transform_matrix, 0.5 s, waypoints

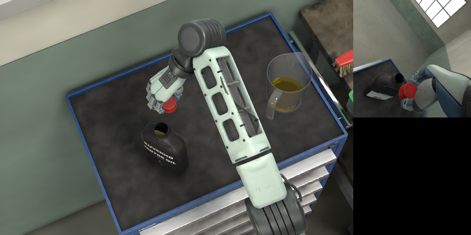R 404 -653 261, 3 -8 -100, 98 22 1, 32, tips 13 16 104, 18 60 105, 3 60 105, -11 54 102, -23 56 92. Camera 560 -18 1521, -11 -42 -90, -92 40 -7
matrix: -0.214 0.976 0.028 0.404 0.973 0.216 -0.077 -0.653 -0.082 0.010 -0.997 0.261; gripper: 0.032; thumb: 0.013 0.016 0.104; index: 0.018 0.060 0.105; middle: 0.003 0.060 0.105; ring: -0.011 0.054 0.102; little: -0.023 0.056 0.092

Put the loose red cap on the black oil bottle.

matrix: -0.313 0.950 0.006 0.438 0.950 0.313 -0.003 -0.618 -0.004 0.005 -1.000 0.263; gripper: 0.017; thumb: 0.015 0.042 0.097; index: 0.017 0.044 0.101; middle: 0.004 0.051 0.102
